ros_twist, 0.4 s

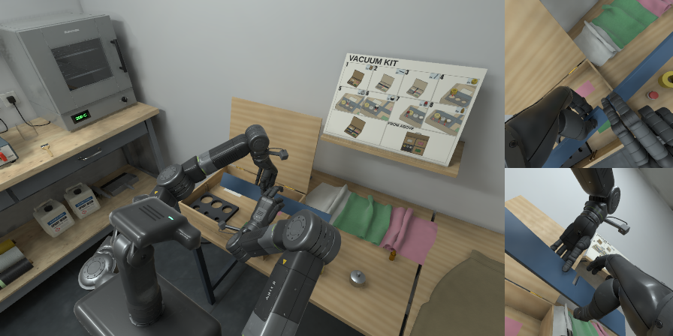R 576 15 209, 88 0 -47, 47 0 88, 79, tips 14 0 124, 24 93 125, 6 93 125, -10 41 65, -21 39 60. L 596 76 215, -47 0 -88, -88 5 47, 2, tips 18 -37 124, 21 -56 126, 4 -53 125, -13 -50 121, -27 -49 108. Base. Camera -26 -366 903, 63 49 -60, 58 -81 -6

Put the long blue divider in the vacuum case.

right_twist: {linear: {x: -0.033, y: -0.002, z: 0.016}, angular: {x: 0.00, y: 0.00, z: 0.00}}
right_gripper: {position: 0.079}
right_thumb: {thumb_x: 0.000, thumb_y: 0.000, thumb_z: 0.000}
right_index: {index_x: 0.000, index_y: 0.000, index_z: 0.000}
right_middle: {middle_x: 0.000, middle_y: 0.000, middle_z: 0.000}
right_ring: {ring_x: 0.000, ring_y: -0.003, ring_z: 0.001}
right_little: {little_x: 0.000, little_y: 0.000, little_z: 0.000}
left_twist: {linear: {x: 0.000, y: 0.000, z: 0.000}, angular: {x: 0.00, y: 0.00, z: 0.00}}
left_gripper: {position: 0.000}
left_thumb: {thumb_x: -0.003, thumb_y: 0.000, thumb_z: 0.002}
left_index: {index_x: 0.000, index_y: 0.000, index_z: 0.000}
left_middle: {middle_x: 0.000, middle_y: 0.000, middle_z: 0.000}
left_ring: {ring_x: 0.000, ring_y: 0.000, ring_z: 0.000}
left_little: {little_x: 0.000, little_y: 0.000, little_z: 0.000}
cmd_vel: {linear: {x: 0.000, y: 0.000}, angular: {z: 0.000}}
